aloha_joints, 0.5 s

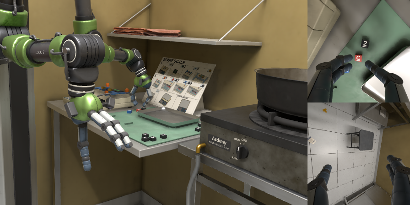R joints 35 -22 118 0 -100 0, 336 -398 148, 48 -34 -81, 66 -47 58, 126, tips 0 -75 146, 12 74 147, -12 74 147. L joints 65 1 82 35 -75 99, 292 559 53, -9 2 -100, 98 -17 -9, 29, tips 0 23 145, 12 -23 147, -12 -22 147. Torso joints 844. Base. Camera 498 -1076 423, -8 97 -21, 99 9 5
[1.133, 0.024, 1.426, 0.604, -1.315, 1.724, 0.23, 0.000, 0.023, 0.145, 0.012, -0.023, 0.147, -0.012, -0.022, 0.147, 0.608, -0.388, 2.058, 0.002, -1.743, 0.007, 1.00, 0.000, -0.075, 0.146, 0.012, 0.074, 0.147, -0.012, 0.074, 0.147, 0.844, 0.000, 0.000, 0.000]

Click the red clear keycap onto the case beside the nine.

[1.143, 0.035, 1.334, 0.621, -1.247, 1.679, 0.23, 0.000, 0.023, 0.145, 0.012, -0.023, 0.146, -0.012, -0.022, 0.146, 0.608, -0.388, 2.058, 0.002, -1.742, 0.007, 1.00, 0.000, -0.075, 0.146, 0.012, 0.074, 0.147, -0.012, 0.074, 0.147, 0.844, 0.000, 0.000, 0.000]
